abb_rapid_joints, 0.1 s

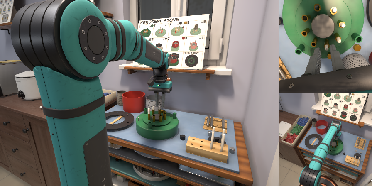R joints -15 -6 110 -1 75 2, 574 140 139, 0 -1 -100, -24 97 -1, 22. Camera -87 -268 449, 73 61 -31, 63 -78 -3
MoveAbsJ [-15.4,-5.7,110.0,-0.5,75.4,1.8], vmax, fine, tool0;
g_MoveTo 21.8;

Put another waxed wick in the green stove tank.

MoveAbsJ [-11.9,-7.4,108.9,-0.5,78.3,1.2], vmax, fine, tool0;
